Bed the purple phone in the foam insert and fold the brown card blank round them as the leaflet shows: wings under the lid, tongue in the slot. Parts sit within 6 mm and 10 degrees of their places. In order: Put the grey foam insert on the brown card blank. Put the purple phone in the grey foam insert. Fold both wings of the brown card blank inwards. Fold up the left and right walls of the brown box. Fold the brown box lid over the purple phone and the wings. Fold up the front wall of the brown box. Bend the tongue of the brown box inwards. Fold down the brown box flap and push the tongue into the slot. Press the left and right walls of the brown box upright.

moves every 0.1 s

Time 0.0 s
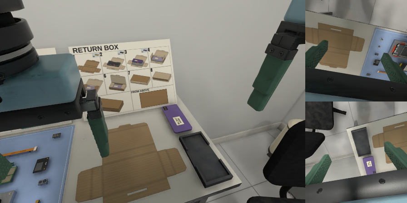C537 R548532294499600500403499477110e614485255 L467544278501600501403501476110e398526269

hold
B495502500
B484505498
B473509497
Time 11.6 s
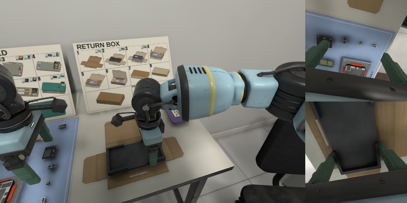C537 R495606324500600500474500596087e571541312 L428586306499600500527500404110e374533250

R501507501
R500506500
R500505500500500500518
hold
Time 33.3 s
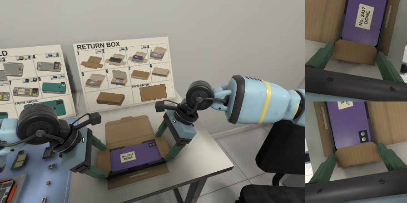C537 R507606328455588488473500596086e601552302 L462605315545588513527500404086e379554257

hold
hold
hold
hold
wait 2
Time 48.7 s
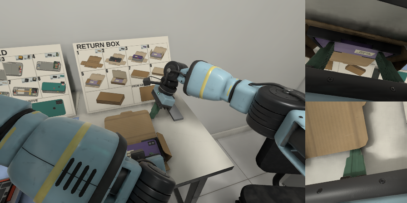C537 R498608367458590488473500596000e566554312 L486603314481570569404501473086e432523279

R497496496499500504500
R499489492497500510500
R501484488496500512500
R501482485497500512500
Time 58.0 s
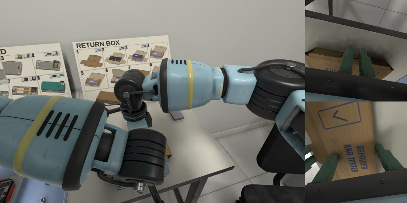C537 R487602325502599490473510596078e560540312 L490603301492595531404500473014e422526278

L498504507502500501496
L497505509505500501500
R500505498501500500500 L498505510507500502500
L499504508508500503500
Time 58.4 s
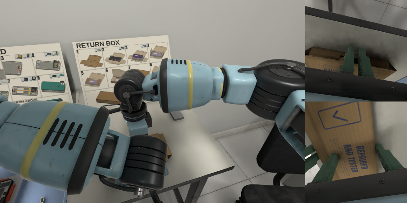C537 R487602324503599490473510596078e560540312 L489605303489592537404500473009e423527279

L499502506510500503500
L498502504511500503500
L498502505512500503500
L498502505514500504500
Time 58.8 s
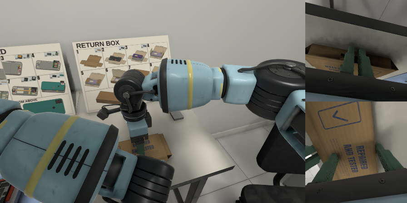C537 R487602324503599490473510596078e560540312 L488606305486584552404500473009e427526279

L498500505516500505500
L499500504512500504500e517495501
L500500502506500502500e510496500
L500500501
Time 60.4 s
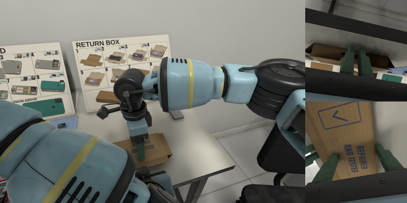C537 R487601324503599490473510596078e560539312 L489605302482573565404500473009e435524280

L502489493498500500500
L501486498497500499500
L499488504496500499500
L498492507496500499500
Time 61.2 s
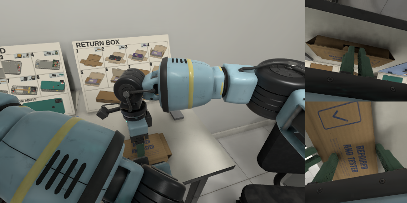C537 R487601324503599490473510596078e560539312 L489600303484580558404500473009e430521278

L499510503496500499500
L499510504496500499500
L498508504497500499500
R500504500500500500500 L498507504497499499500
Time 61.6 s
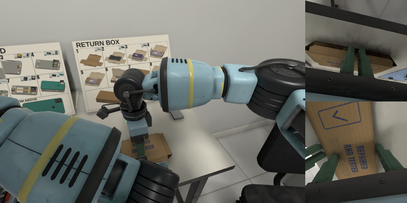C537 R487601324503599490473510596078e560539312 L489603304485583554404500474009e428524279

R500503500499500500500 L498507504
R500502500498500499500 L498506504499500500500
R500501500496500498500 L499503503
R500499500494500498500 L499499502
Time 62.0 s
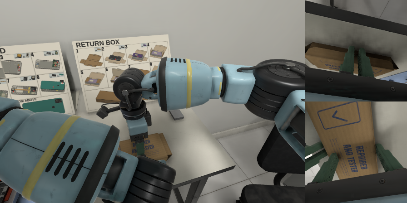C537 R487601324504599487474514596077e559540312 L488605305485584552404500473009e427525279

R500498500494500499500 L500496502
R500498499496500499500 L500496502
L500497502
L499498502
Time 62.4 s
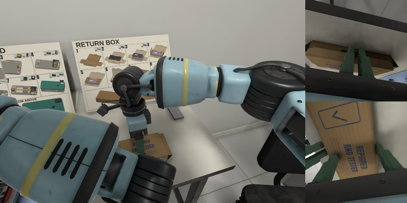C537 R487600324505598482474519595077e558540312 L488604305485584552404500473009e427524279

L499499503
L499500503
L499501503
R500501499501499500500 L499502503
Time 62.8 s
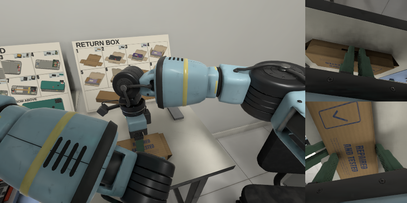C537 R487600324505598482474519595077e558540312 L488604306485584552404500473009e427524279

R500501499502499501500 L499503504
R500502498504500502500 L499504504
R499502498504500502500 L499503505
R500502497504500501500
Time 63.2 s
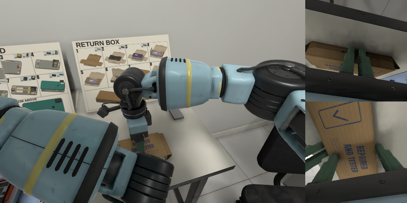C537 R487601325503599488474513596078e559540312 L488605307486584552404500474009e427525279

L498500505
L498500505
hold
R500502498499499500500 L498500505
hold
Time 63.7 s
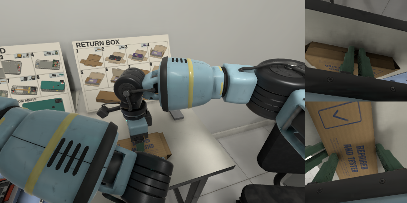C537 R487601325502600490474510596078e560539312 L488605307486585552404500474009e426525279

R500502497
hold
R500502498 L500498500504499501500
R500502499498499499500 L501497496508500502500
L503497492509500503500
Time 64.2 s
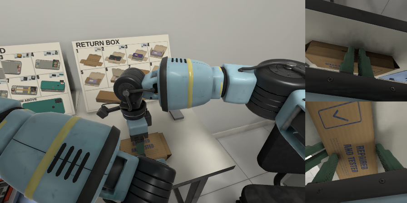C537 R487601325503599489473511596078e560539312 L488605306484581556404500473009e428525279

L503497490508500502500
L502498493
hold
hold
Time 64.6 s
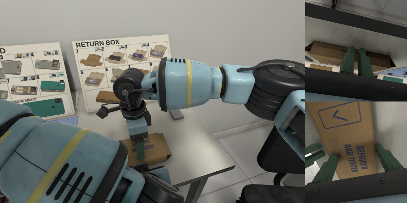C537 R487601325503599488473512596078e559540312 L489604304483577562404500473009e431524279

R499497503500500500500 L489500495503500501503
R500493505499500500497 L477499490505500502491
R506489503502500501500 L471498490504500502500
R516489501506500502495 L470498491503500501500
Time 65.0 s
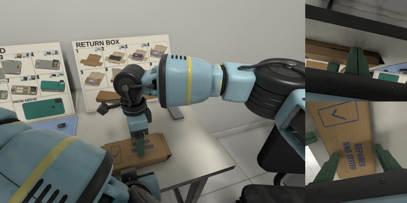C537 R488598326503599489473512596075e561538312 L481604301482573565404500473000e427523278

R529490501508500502500e535487497 L467499491e477492492
R538492502509500502490e545486495 L464500490
R540496505506500502500 L461500491
R538502508502500501485 L461501494
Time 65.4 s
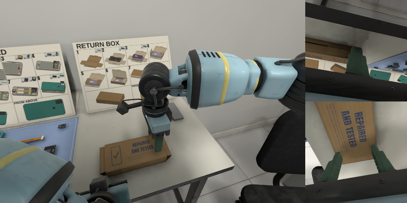C537 R502597327500600500473500596060e577535310 L465605297482572567404500473000e414521275

R534505511 L470500499
R531507510499500499491 L479500505
R522509506 L487498515
R512512503500500500494 L491497524
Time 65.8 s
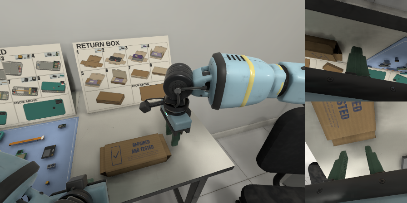C537 R515599330500600500473500596037e588537308 L455604300482572567404500473000e403519270

R505517501 L491496529
R501520501 L492496529
R499514500 L496496522
R497507499 L500497514
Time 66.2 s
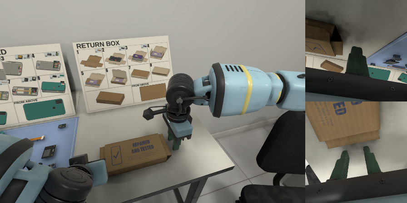C537 R516606331500600500473500596031e589541307 L453603311481572567404500473000e401518268

R491501497 L506498508
R487498496 L511499506
R486497496 L512500505
R487497496 L511500504
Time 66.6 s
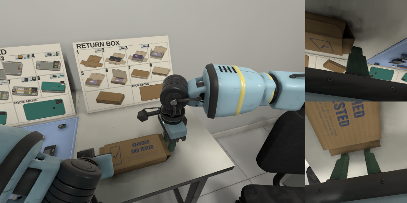C537 R512606330500600500473500596031e585541309 L456602314482572567404500473000e404518270

R489497497 L511500503e512499505
R491497497e491495502 L511500503
R494498498 L508501502
R496498499
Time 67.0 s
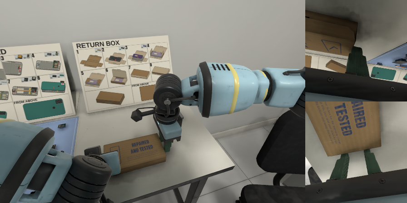C537 R509605328501600500473500596031e582539309 L459602315481572566404499473000e408517271

R496499499 L504501501
hold
hold
R503499501 L497501498
R511498503 L490500495
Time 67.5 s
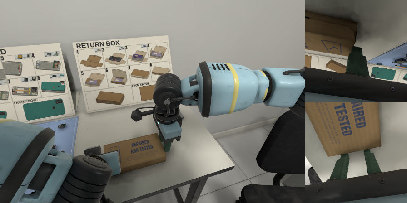C537 R509605328500600500473500596031e583539309 L459602315481572566404499473000e407518271

R517497505 L484497493
R517495504500500500505 L483494491500500500514
R517491502 L484490490499500500510e478497486
R517485501500500500509 L484487489498500499517e473500483
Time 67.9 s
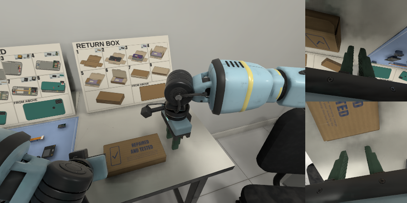C537 R516602330500600500473500596036e589539307 L452599311481573566404500473010e399516266

R517479500 L485481488497500499500e472498480
R517474498500500500511 L485476487496500499528e472499477
R518471496 L486472485495500499500e475493474
R517465496500500500514 L486468484494499498524e474492471
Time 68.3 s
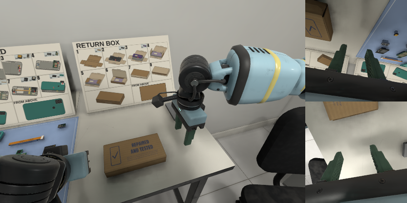C537 R524591329500600500473500596056e597534304 L446589306483577562404500473039e387514256

R516460495 L488464483493500498500e474498471
R515461493 L488465484493500498500e478502474
R510475495499500499500 L492477490e486502484
R504492499
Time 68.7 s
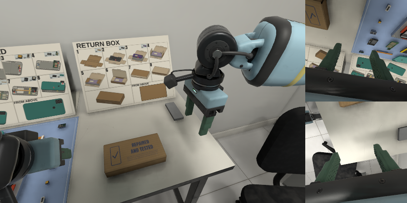C537 R530577327500600500473500596070e602528300 L441575300485582556404500474059e377514246

hold
L500500501
hold
hold
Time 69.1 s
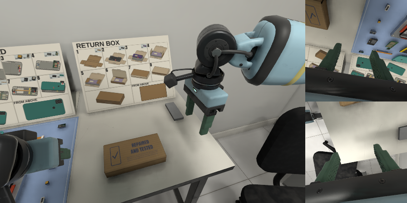C537 R530577327500600500473500596070e602528300 L441575299485582555404500473059e377514246

hold
R500500500
hold
hold
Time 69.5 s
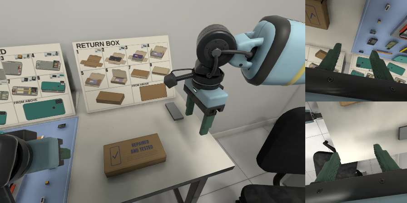C537 R530577327500600500473500596070e602528300 L441575299485582555404500473059e377514246

hold
hold
hold
hold
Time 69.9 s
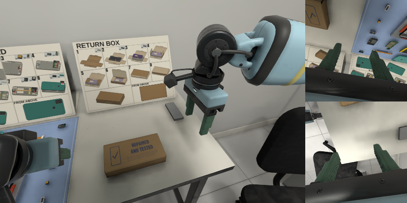C537 R530577327500600500473500596070e602528300 L441575299485582555404500473059e377514246

done
